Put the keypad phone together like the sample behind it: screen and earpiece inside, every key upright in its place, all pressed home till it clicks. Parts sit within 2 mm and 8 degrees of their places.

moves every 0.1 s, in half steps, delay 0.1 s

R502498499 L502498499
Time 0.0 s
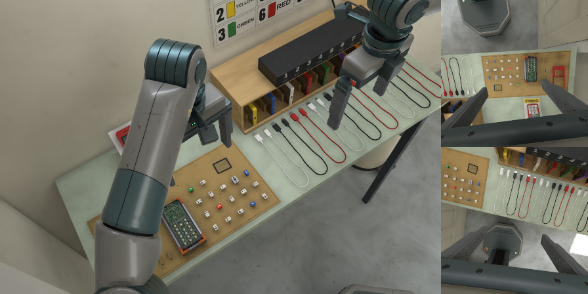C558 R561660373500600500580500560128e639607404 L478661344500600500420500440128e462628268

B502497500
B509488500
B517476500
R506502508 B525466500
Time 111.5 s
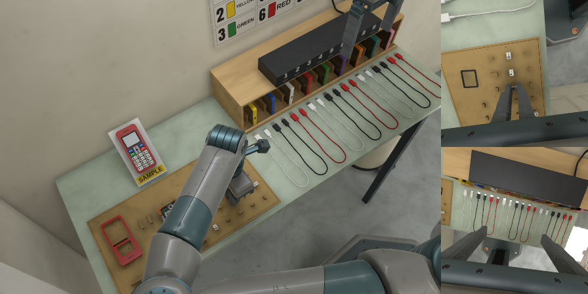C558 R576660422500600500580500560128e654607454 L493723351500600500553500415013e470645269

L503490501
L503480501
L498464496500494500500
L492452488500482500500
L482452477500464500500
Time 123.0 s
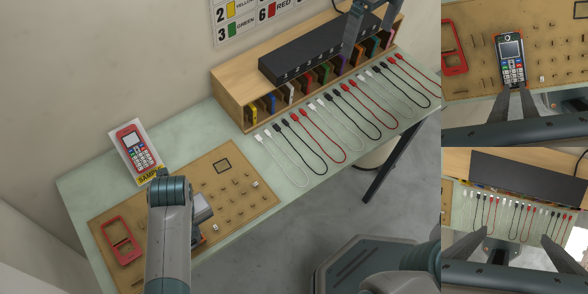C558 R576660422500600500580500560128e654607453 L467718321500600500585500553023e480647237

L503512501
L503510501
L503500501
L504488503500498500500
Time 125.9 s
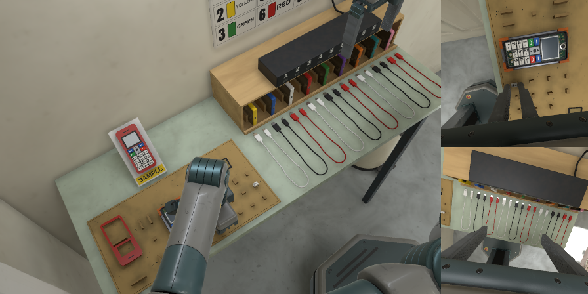C558 R576660422500600500580500560128e654608453 L483723332500600499447500585019e475646249

hold
L503498501500500500496
L502498499500500500500
L502492499
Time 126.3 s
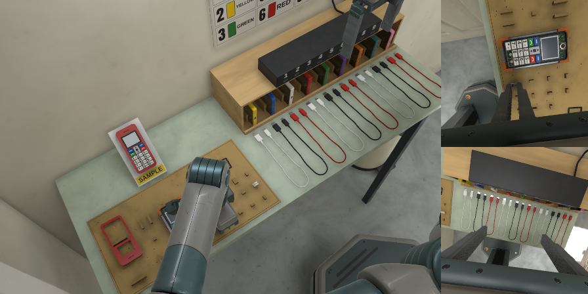C558 R576660422500600500580500560128e654608453 L483723333500600500447500585013e475646249

L504480498
L501464497500506500500
L499452494500518500500
L493452490500536500500
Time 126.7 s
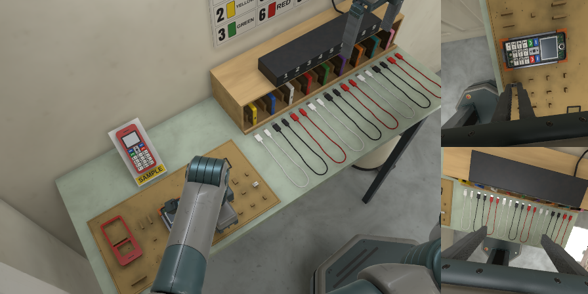C558 R576660422500600500580500560128e654608453 L483720332500600500449500586014e476645248

L488466488500556500500
L484482486500574500500
L478492482500590500500
L474496479500600500500
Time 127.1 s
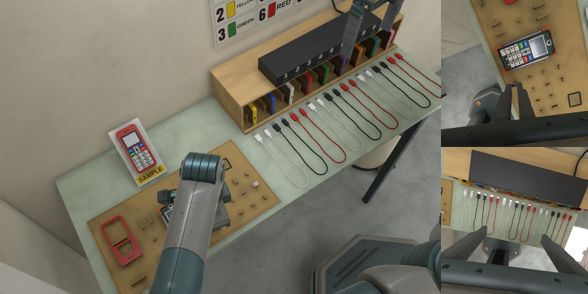C558 R576660422500600500580500560128e654608453 L481715331500600500476500597014e477645245

L472496478500608500500e508498480
L472498478498610501500
L473498480499610503500
L473498480501606502500
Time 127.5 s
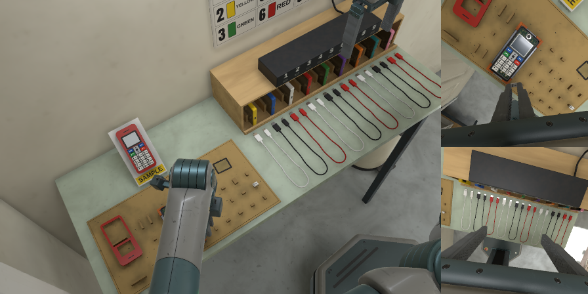C558 R576660422500600500580500560128e654607453 L476715327500600500533500594014e478645242

L474498479500598500500
L480500481500584500500
L486504485500566500500
L491506491500546500500
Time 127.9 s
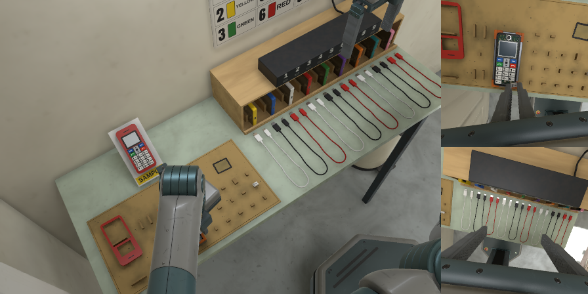C558 R576660422500600500580500560128e654607453 L472715325500600500575500566014e479646239

L497506493
L501504497
hold
hold
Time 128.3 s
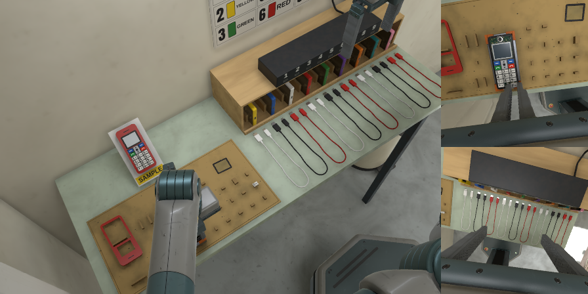C558 R576660422500600500580500560128e654607453 L471716324500600500585500553014e479647239

L502498499
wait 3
L503502501
L503506501
L503510501
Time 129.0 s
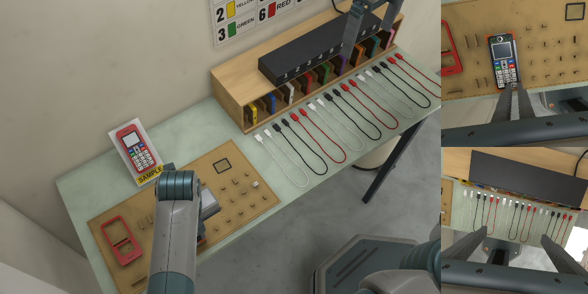C558 R576660422500600500580500560128e654607453 L471717324500600500585500553014e479647239

L503510501
hold
hold
hold
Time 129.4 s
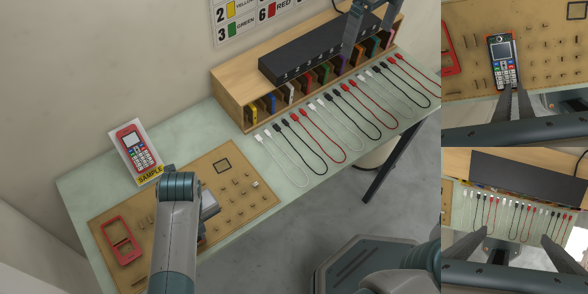C558 R576660422500600500580500560128e654607453 L471718324500600500585500553014e479647239

hold
L502498499501502502509
hold
hold
L504498498500500500500
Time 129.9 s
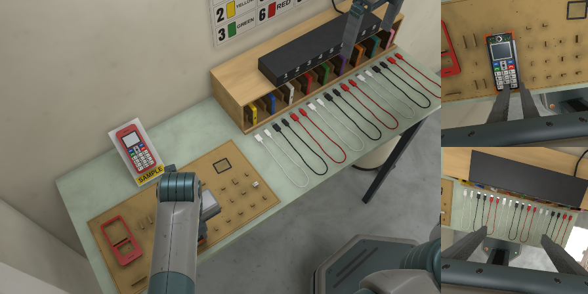C558 R576660422500600500580500560128e654607453 L471719324500600500585500553023e479647239

L504494500
L504486500
L510484506
L520486515
